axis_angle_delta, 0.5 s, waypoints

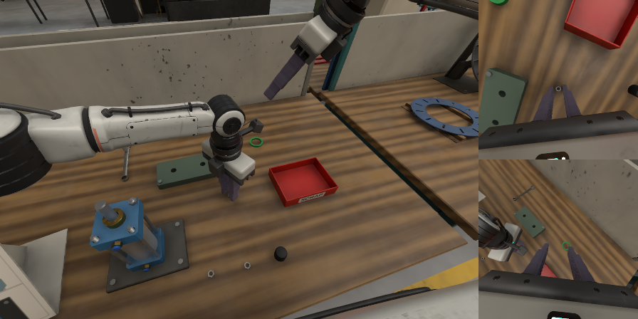R 566 -194 261, 35 35 -87, 71 -71 0, 50. L 451 -51 21, 0 0 -100, -82 -57 0, 23. Base. Camera 147 -16 496, 66 -14 -74, -20 -98 0

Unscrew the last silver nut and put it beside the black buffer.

right position: 0.0 0.0 0.0
left position: -1.5 3.7 9.0; rotation: -0.01 0.01 -1.00 36.9; gripper: 2.6
base: 0.0 0.0 0.0
